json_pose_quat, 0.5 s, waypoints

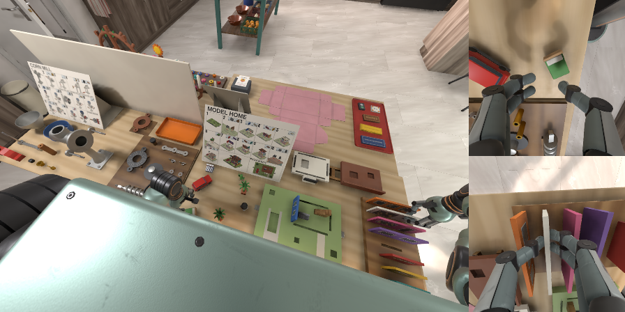R 455 -625 62, -5 1 -100, -100 0 5, 2, tips 0 -10 145, 12 9 147, -12 9 147. L 234 275 48, 0 0 -100, -100 5 0, 35, tips 0 27 145, 12 -25 146, -12 -26 146. Base. Camera 117 18 769, 49 15 -86, 30 -96 0
{"right": {"position": [0.455, -0.625, 0.062], "rotation": [0.016, 0.706, -0.708, -0.022], "gripper": 0.002, "thumb": [0.000, -0.010, 0.145], "index": [0.012, 0.009, 0.147], "middle": [-0.012, 0.009, 0.147]}, "left": {"position": [0.234, 0.275, 0.048], "rotation": [0.002, 0.690, -0.724, -0.001], "gripper": 0.035, "thumb": [0.000, 0.027, 0.145], "index": [0.012, -0.025, 0.146], "middle": [-0.012, -0.026, 0.146]}, "base": [0.000, 0.000, 0.000]}

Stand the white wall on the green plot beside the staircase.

{"right": {"position": [0.455, -0.625, 0.080], "gripper": 0.000, "thumb": [0.000, 0.009, 0.135], "index": [0.012, -0.006, 0.139], "middle": [-0.012, -0.006, 0.140]}, "left": {"rotation": [0.001, 0.690, -0.724, 0.000], "thumb": [0.000, 0.028, 0.145], "middle": [-0.012, -0.025, 0.146]}}
